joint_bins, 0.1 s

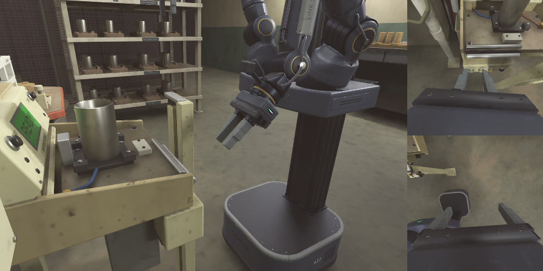R joints 13 6 2 83 -20 88 -11, 400 -385 1150, 0 0 -100, 0 -100 0, 110. L joints -10 46 -33 122 -28 -35 11, 518 258 844, 70 -7 -71, -12 -99 -2, 33. Torso joints 522. Camera 811 698 1074, -44 -81 -38, -88 47 1

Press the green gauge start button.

128 128 128 128 128 128 128 255 133 141 130 126 135 113 125 59 128
